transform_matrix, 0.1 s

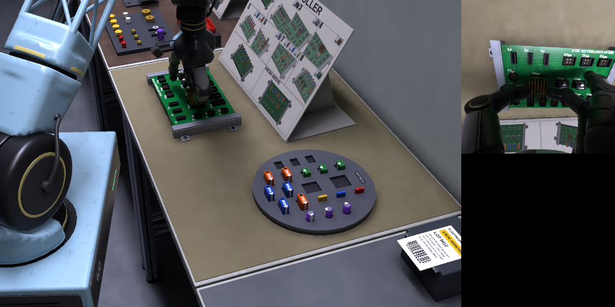R 301 653 60, -1 4 -100, -30 95 4, 27, tips 0 -27 158, 30 95 176, 0 24 160, -30 95 176. Camera 346 -684 919, 2 79 -62, 100 -3 0
matrix: -0.953 -0.302 -0.008 0.301 -0.302 0.952 0.040 0.653 -0.005 0.040 -0.999 0.060; gripper: 0.027; thumb: 0.000 -0.027 0.158; index: 0.030 0.095 0.176; middle: 0.000 0.024 0.160; ring: -0.030 0.095 0.176

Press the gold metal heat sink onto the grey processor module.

matrix: -0.953 -0.302 -0.008 0.302 -0.303 0.952 0.041 0.653 -0.005 0.041 -0.999 0.055; gripper: 0.012; thumb: 0.000 -0.021 0.156; index: 0.030 0.094 0.176; middle: 0.000 0.016 0.156
